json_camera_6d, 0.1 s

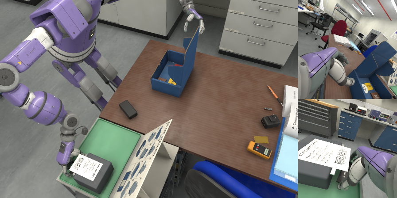R -311 294 1062, 30 70 65, -54 68 -48, 53, tips 17 -2 124, 15 88 123, 6 44 65, -10 41 59. L 237 -375 1363, -35 92 -15, -92 -30 27, 52, tips 15 -14 124, 21 -81 126, 4 -80 125, -12 -81 122. Base. Camera 1771, -4 -60 -80
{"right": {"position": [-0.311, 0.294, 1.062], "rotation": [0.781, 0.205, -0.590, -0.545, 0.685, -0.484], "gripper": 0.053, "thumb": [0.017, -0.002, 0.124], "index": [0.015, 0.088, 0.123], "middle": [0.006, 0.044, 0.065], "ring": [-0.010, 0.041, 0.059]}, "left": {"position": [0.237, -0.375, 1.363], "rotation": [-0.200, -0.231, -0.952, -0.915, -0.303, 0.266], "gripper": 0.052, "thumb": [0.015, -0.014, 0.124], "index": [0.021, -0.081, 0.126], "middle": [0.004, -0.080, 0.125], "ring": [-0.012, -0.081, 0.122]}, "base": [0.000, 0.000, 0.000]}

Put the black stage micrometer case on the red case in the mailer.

{"right": {"position": [-0.312, 0.291, 1.060], "rotation": [0.784, 0.204, -0.586, -0.547, 0.674, -0.497], "gripper": 0.039, "thumb": [0.015, 0.009, 0.125], "index": [0.016, 0.081, 0.123], "middle": [0.006, 0.045, 0.065], "ring": [-0.010, 0.042, 0.058]}, "left": {"position": [0.237, -0.375, 1.362], "rotation": [-0.200, -0.231, -0.952, -0.915, -0.303, 0.266], "gripper": 0.052, "thumb": [0.015, -0.014, 0.124], "index": [0.021, -0.081, 0.126], "middle": [0.004, -0.080, 0.125], "ring": [-0.012, -0.081, 0.122]}, "base": [0.000, 0.000, 0.000]}
